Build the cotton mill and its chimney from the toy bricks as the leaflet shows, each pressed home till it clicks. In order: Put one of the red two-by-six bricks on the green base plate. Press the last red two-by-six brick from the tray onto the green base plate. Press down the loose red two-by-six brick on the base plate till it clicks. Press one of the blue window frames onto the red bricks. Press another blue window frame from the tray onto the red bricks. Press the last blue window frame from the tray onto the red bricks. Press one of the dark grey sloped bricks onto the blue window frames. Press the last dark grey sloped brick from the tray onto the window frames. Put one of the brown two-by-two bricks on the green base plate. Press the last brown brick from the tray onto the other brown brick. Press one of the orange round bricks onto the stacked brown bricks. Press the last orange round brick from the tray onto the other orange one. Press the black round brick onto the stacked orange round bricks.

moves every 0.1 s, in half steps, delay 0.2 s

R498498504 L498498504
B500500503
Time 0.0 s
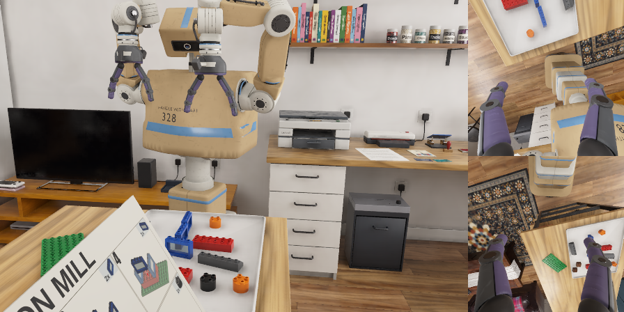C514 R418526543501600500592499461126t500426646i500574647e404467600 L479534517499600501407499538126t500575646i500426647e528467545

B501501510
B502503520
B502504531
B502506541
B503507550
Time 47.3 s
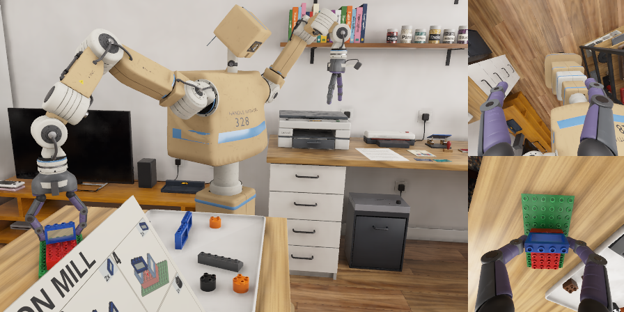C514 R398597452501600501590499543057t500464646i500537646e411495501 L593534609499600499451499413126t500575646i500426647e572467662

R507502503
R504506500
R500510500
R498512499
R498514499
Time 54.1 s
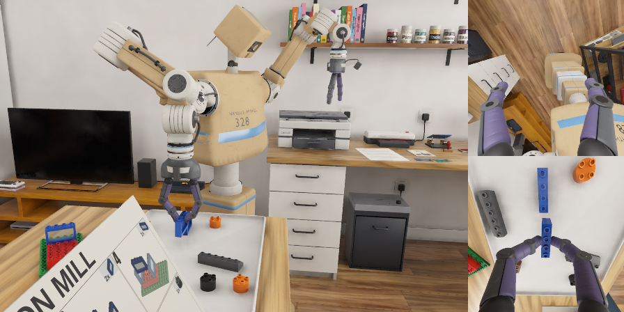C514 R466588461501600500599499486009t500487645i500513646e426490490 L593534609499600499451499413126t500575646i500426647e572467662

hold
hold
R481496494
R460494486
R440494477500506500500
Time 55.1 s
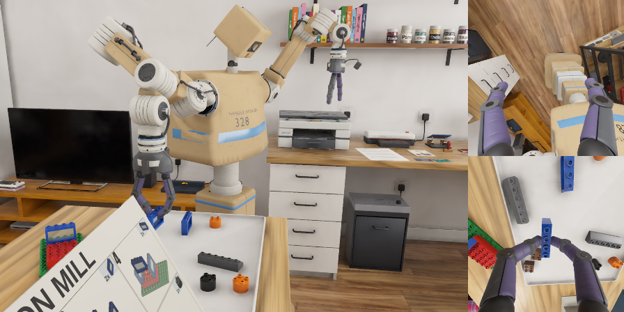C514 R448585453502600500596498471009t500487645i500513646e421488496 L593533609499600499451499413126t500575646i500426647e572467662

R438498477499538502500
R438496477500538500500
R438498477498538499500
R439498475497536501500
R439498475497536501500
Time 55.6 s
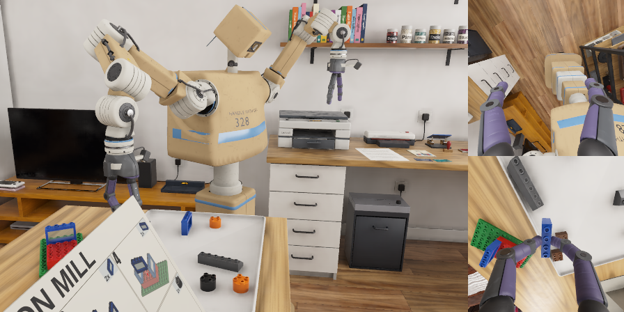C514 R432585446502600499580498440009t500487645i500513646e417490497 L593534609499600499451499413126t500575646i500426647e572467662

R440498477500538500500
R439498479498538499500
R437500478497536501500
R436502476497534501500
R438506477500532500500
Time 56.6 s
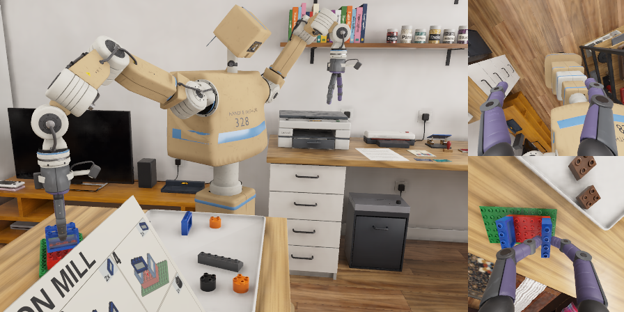C514 R404590435502600498543497410009t500487645i500513646e417500491 L593534609499600499451499413126t500575646i500426647e572467662

R501500503
hold
hold
hold
R499504502
R500510500
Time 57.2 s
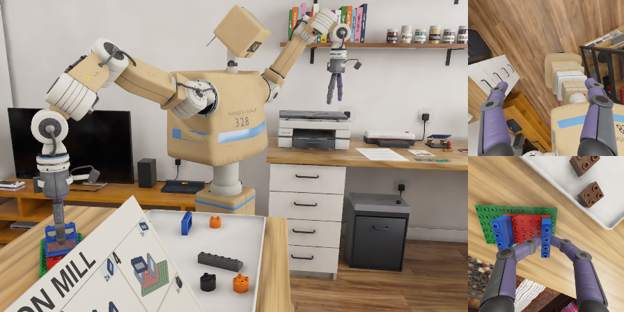C514 R404591435502600497543497410009t500487645i500513646e417501491 L593534609499600499451499413126t500575646i500426647e572467662

R503508499
R502502501
R497500501
R494500504
R495500507
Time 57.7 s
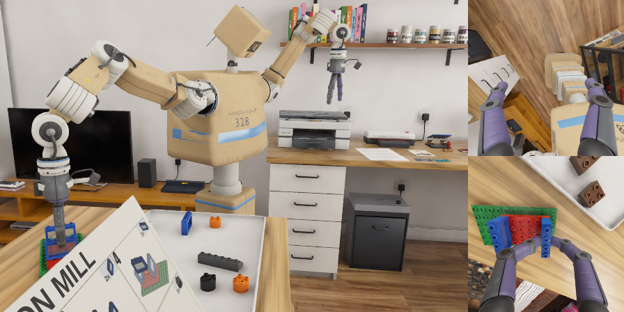C514 R404593434502600497543497410009t500487645i500512646e417502490 L593534609499600499451499413126t500575646i500426647e572467662

R500500511
R505500509
R508500506
R505500498
R501502492
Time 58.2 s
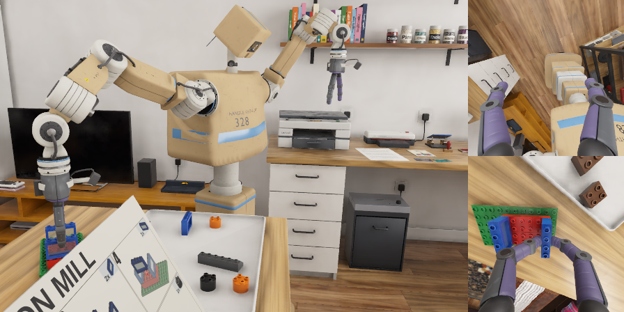C514 R405593435502600497542496410009t500487645i500512646e416502491 L593534609499600499451499413126t500575646i500426647e572467662

R493502495
R490504502
R493508506
R500514506
R504512506
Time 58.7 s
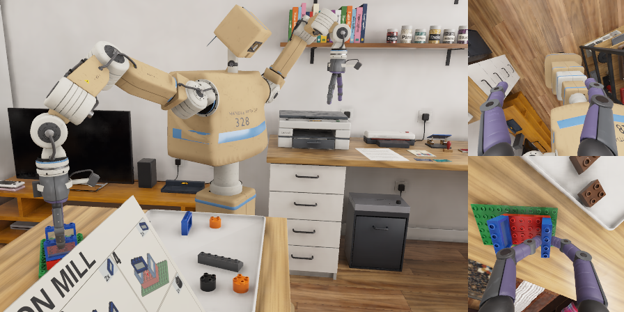C514 R404593434502600497543496410009t500487645i500513646e417503490 L593534609499600499451499413126t500575646i500426647e572467662

Ri500474485
R500490504
R498486506
R498488506i500474484
hold
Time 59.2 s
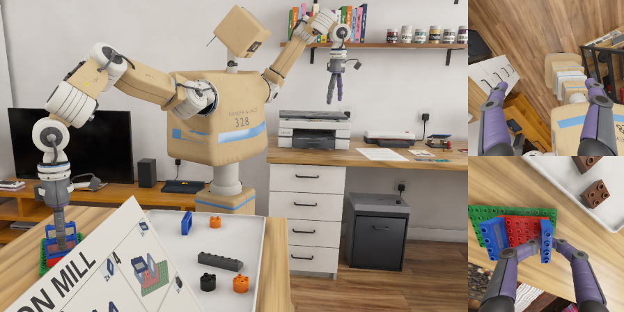C514 R404595435502600497543497410000t500492643i500505643e416503490 L593534609499600499451499413126t500575646i500426647e572467662

hold
R498504506486500498500
R498512510474502496500
R499508513478502495500
hold
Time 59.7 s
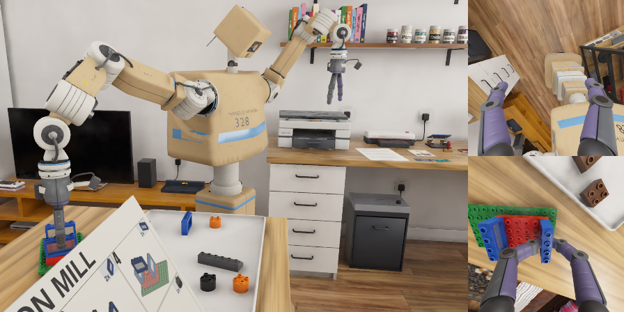C514 R404596435503599488542488410000t500493643i500505643e410502496 L593534609499600499451499413126t500575646i500426647e572467662

R501494503
R503490499
R499488502
hold
hold
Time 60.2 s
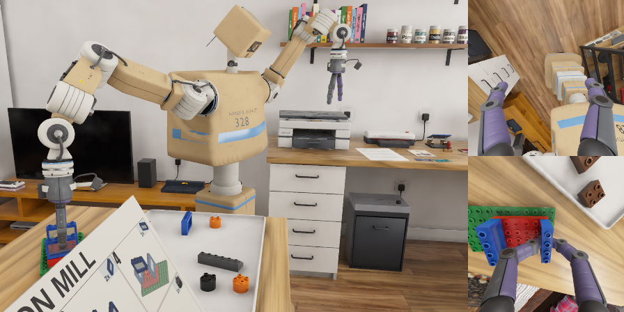C514 R404595435504599484542484410000t500493643i500505643e408502499 L593534609499600499451499413126t500575646i500426647e572467662

hold
hold
hold
R499496502
R500496500
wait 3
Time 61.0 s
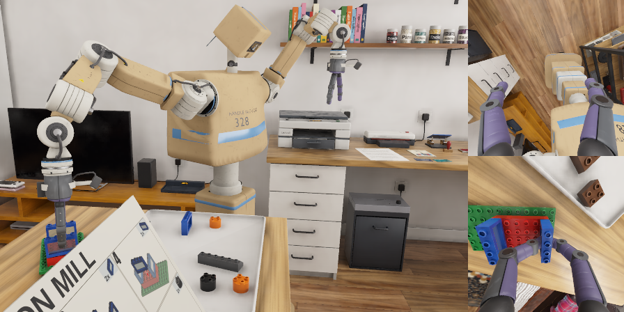C514 R404595435504599484542484410000t500493643i500505643e408502499 L593534609499600499451499413126t500575646i500426647e572467662

Rt500508496i500486493
R498494504t500499500i500499500
R498492504t500498500i500502500
R499490502t500496500i500504500
R501476503t500491501i500511501
R501460503t500488502i500514502
R500452504t500487502
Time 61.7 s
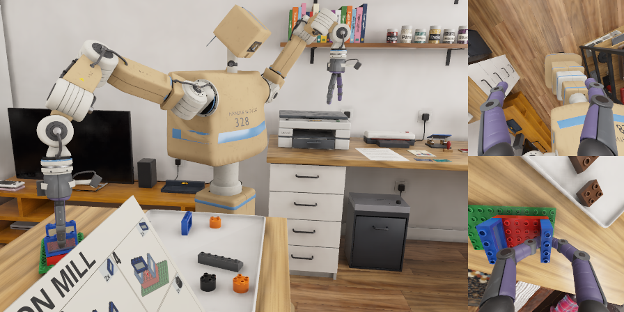C514 R404593435504599484542484410006t500487644i500510644e409501499 L593534609499600499451499413126t500575646i500426647e572467662

R500456504500498500500
R499474502499492502500t500499501
R499490502501486503500t500503501i500501501
R499498502501478503500
R499498502502472505500t500502500
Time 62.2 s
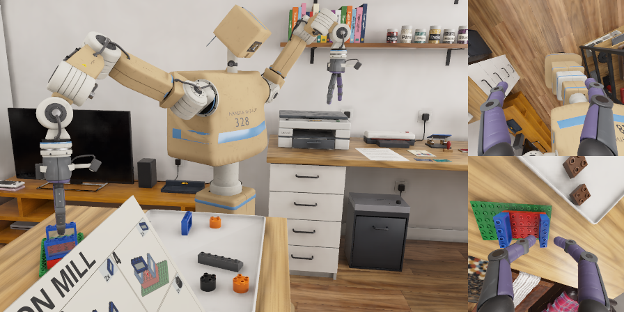C514 R405585435504599485548485414027t500477646i500521646e410496500 L593534609499600499451499413126t500575646i500426647e572467662

R499498502502466505500
R499498502502464505500
R499498502502464505500
R499498502502462505500
R501498503502462505500e521488487
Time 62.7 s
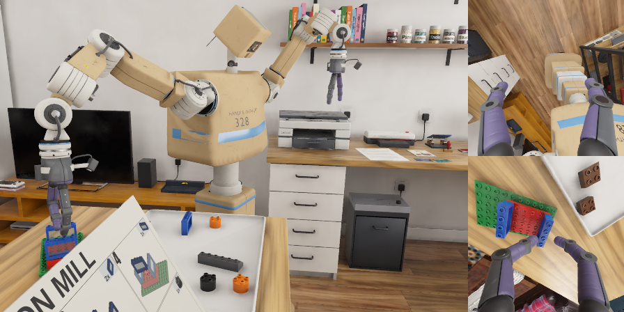C514 R405585435503599488570489430026t500479646i500521647e413495498 L593534609499600499451499413126t500575646i500426647e572467662

R499498502502462505500
R498496504503462503500
R499498502503462503500
R499498502503462503500
R501498503503462503500
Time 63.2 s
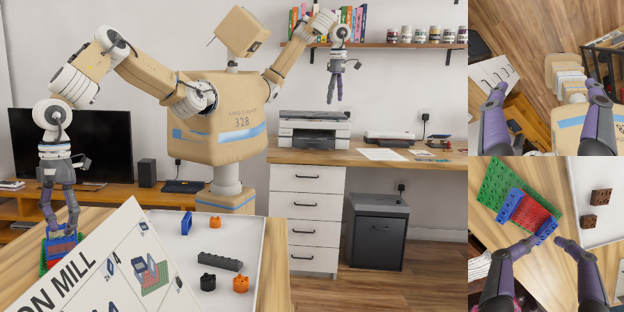C514 R405586435503600492590494458026t500479646i500521647e417493496 L593534609499600499451499413126t500575646i500426647e572467662

R499496502503464503500
R499498502503464503500
R499498502503462503500
R499498502503462503500
R498496504504462502500
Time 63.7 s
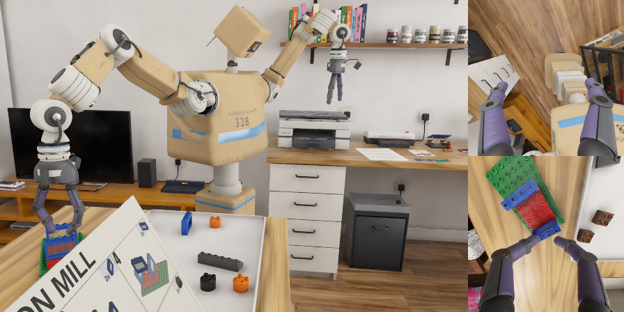C514 R406586435502600495599498490026t500479646i500521647e421492493 L593534609499600499451499413126t500575646i500426647e572467662

R499496502502462501500
R501498503502462501500
R500498504504464502500
R500498504504466502500
R499498502502470501500
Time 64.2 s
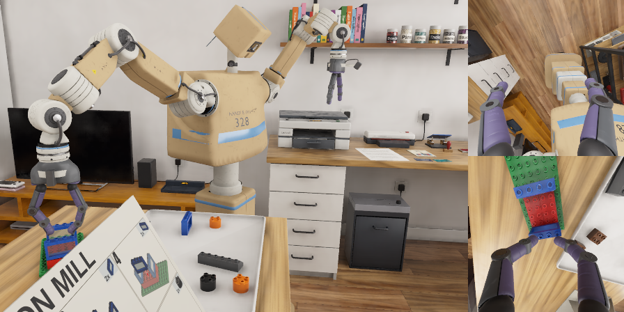C514 R407586435501600499597499524026t500479646i500521647e424491491 L593534609499600499451499413126t500575646i500426647e572467662

R499498502502478501500
R499498502502484501500
R499498502500492500500
hold
hold
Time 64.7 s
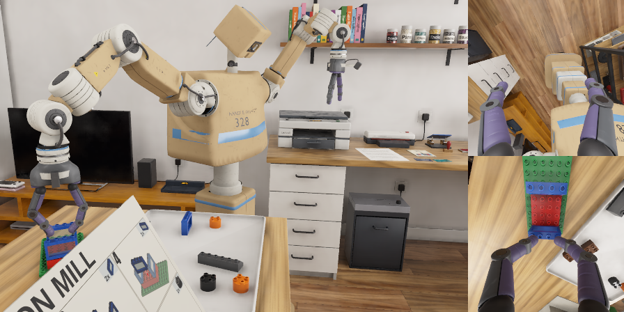C514 R407587435500600501591499541026t500479646i500521647e426492489 L593534609499600499451499413126t500575646i500426647e572467662

hold
Rt500505500i500495500
hold
Rt500505500i500494500
Rt500505500i500494500
Rt500505500i500494500
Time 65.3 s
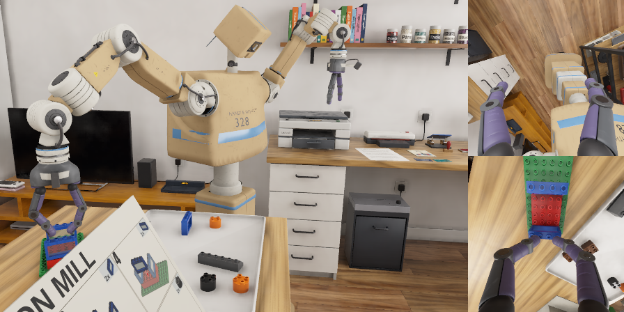C514 R407587435501600501591499541017t500483646i500517647e426492489 L593534609499600499451499413126t500575646i500426647e572467662

Rt500505500i500494500
Rt500505500i500494500
Rt500505500i500494500
Rt500505500i500494500
Rt500501500i500497499
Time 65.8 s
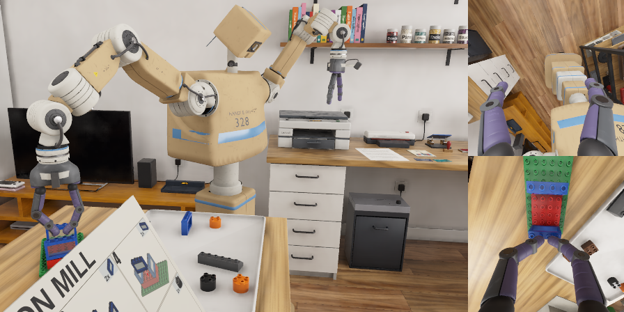C514 R407587435501600501591499541001t500491646i500509647e426492489 L593534609499600499451499413126t500575646i500426647e572467662

R501500503t500507497i500489495
R501506503t500516492i500477487
R498510504t500524486i500467478
R498510504t500524486i500466477
R498512504
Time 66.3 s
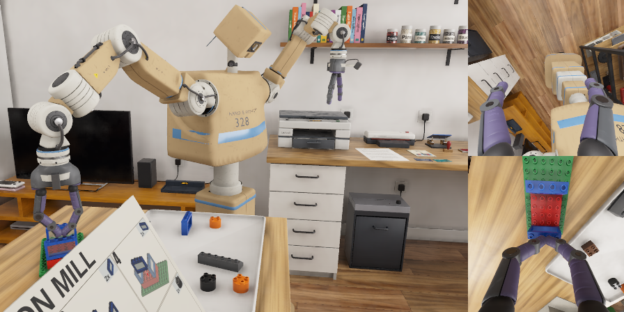C514 R407588435501600501591499541000t500494645i500505646e426492489 L593534609499600499451499413126t500575646i500426647e572467662

R499516502i500467478
R499518502
R498520499
R498524499
R497522501
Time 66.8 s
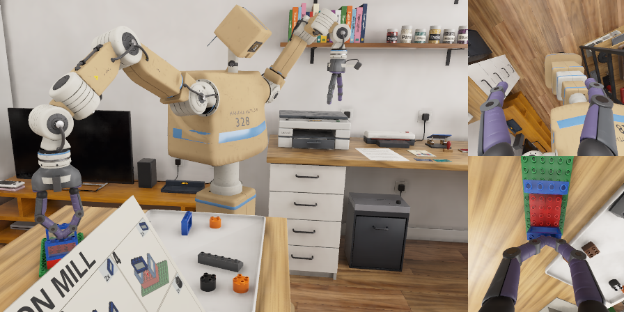C514 R407589435501600500591499541000t500495645i500504645e425493488 L593534610499600499451499413126t500575646i500426647e572467662

R497522503
R494522504
R494518504
R495510502
R496498500
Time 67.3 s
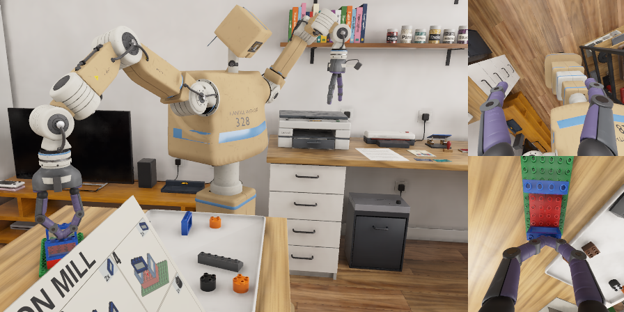C514 R407589435501600500591499541000t500495645i500504645e425493489 L594534610499600499451499413126t500575646i500426647e572467662

R496484500
R498480499
R501482503
hold
hold
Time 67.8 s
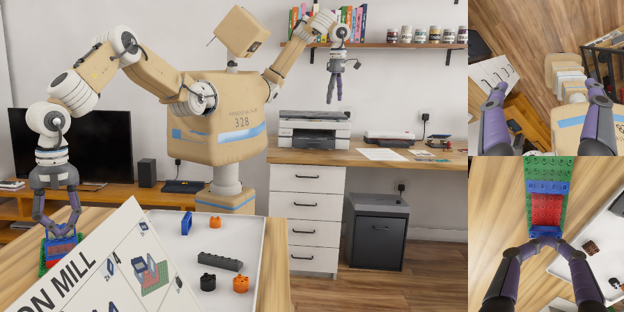C514 R407587435501600501591499541000t500495645i500505646e426492489 L593533609499600499451499413126t500575646i500426647e572467662

hold
R515496515t500519489i500471482
R535496530t500504495i500488492
R555492544502502501500t500487500i500510500
R571490553504508500500t500483501i500519501
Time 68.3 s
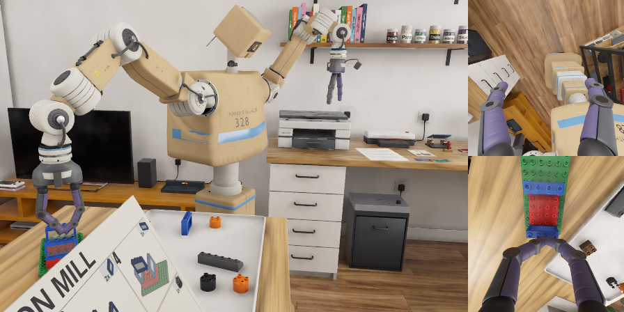C514 R410586437500600501591499541000t500494645i500505646e426489491 L593533609499600499451499413126t500575646i500426647e572467662

R581492560507516499500t500484502i500519502
R590494565512524498500
R589492567513526499500
R591492568515528500500e514482508
R589492567515528500500e516486504
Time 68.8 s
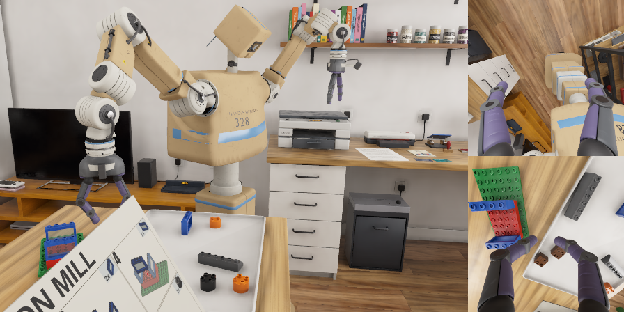C514 R431585452501600507596497527030t500476646i500523646e427481498 L593534609499600499451499413126t500575646i500426647e572467662

R592492570517530501500
R590492570515528500500
R590496570514528502500e493516486
R585500566514524502500e494524478
R580504559513520501500
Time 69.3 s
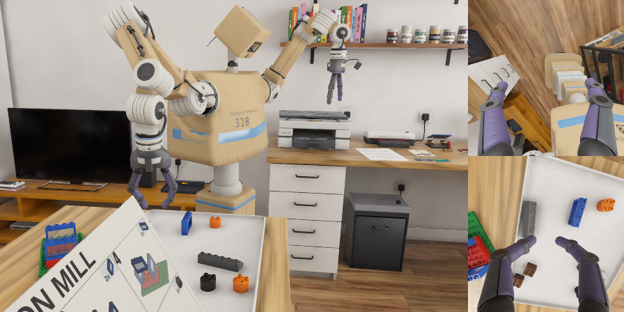C514 R454584470502598519600498502031t500476646i500524646e429479498 L593534609499600499451499413126t500575646i500426647e572467662

R560512544508514501500
R540518529
R517520516
R506514507
R499506502
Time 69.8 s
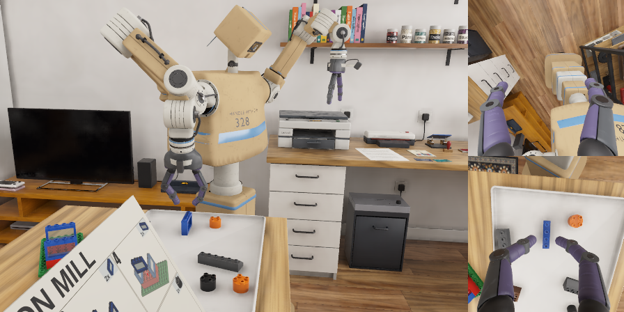C514 R468588480502597524600500491031t500476646i500524646e430484493 L593534609499600499451499413126t500575646i500426647e572467662

hold
hold
hold
R498508504
R498520504
R497530501
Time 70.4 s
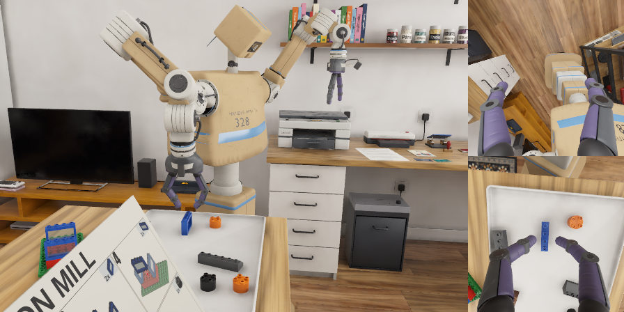C514 R468589479503597524600499491031t500476646i500524646e430485492 L593534609499600499451499413126t500575646i500426647e572467662

R496530498
R497524501
R498518504
R498510504
hold
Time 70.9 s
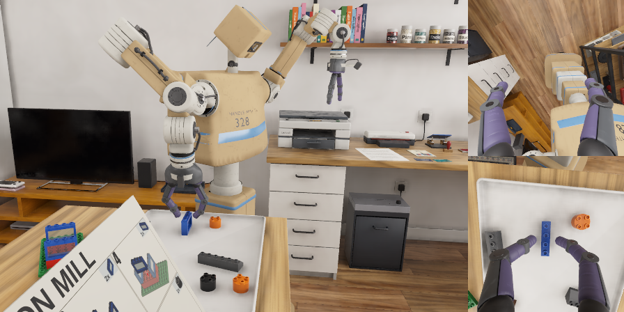C514 R467597479503597525600499491031t500476646i500524646e430490487 L593534609499600499451499413126t500575646i500426647e572467662

hold
hold
Rt500506500i500495500
hold
hold
Rt500506500i500495500
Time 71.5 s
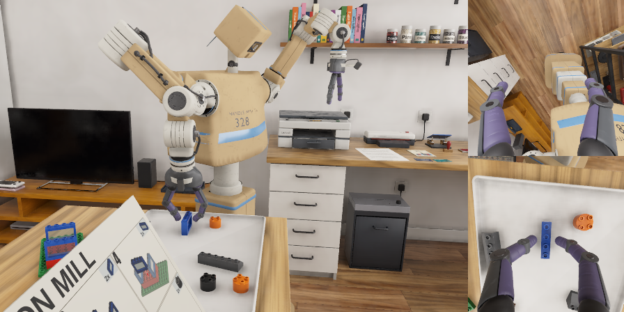C514 R467598479503597524600499491024t500480646i500521647e430491487 L593534609499600499451499413126t500575646i500426647e572467662

Rt500505500i500495500
Rt500505500i500495500
Rt500506500i500495500
Rt500502499i500499499
Rt500510495i500486494
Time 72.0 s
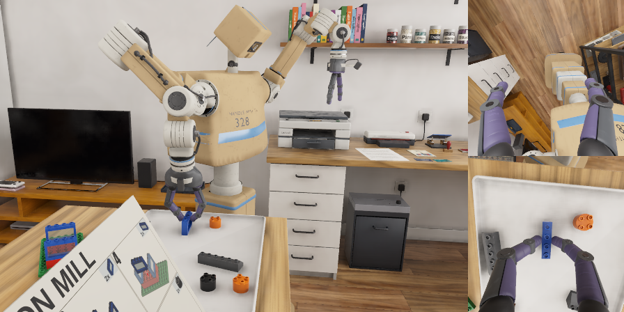C514 R467598479503597524600499491013t500486647i500516647e430491487 L593534609499600499451499413126t500575646i500426647e572467662

Rt500518491i500473486
Rt500523487i500465480
hold
R498490504
R498478504
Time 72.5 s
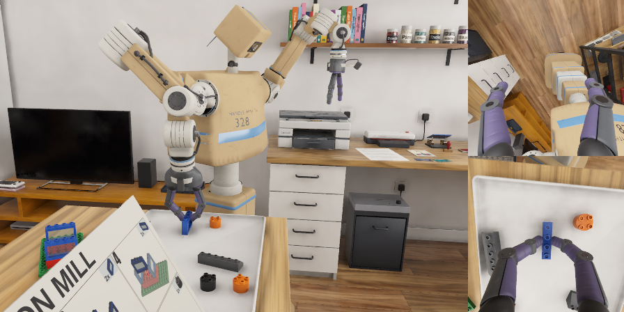C514 R467598479503597524600499491009t500489645i500514646e430491487 L593534609499600499451499413126t500575646i500426647e572467662

R499462502
R499450502
R498448504
R498452504
R499466502
